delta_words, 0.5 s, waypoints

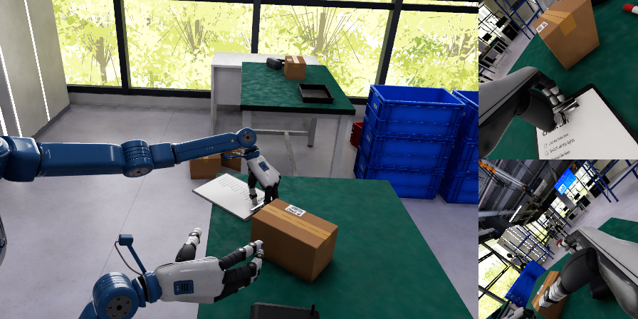R -7 612 739, 43 9 90, 90 -9 -42, 136, tips 21 -15 175, 30 148 177, 6 149 178, -18 150 173, -40 147 146. L 122 914 1345, -2 100 2, -74 -3 67, 29, tips 21 -41 176, 34 -89 179, 9 -93 178, -14 -58 83, -30 -58 75. Camera 938, 2 47 88, 100 -4 0

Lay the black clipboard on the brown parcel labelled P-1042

R right 0 tipaway 0 L left 21 up 47 near 22 tipaway 1 cw 12 close 15t505463487i497523492m499519492r499497497l500499498
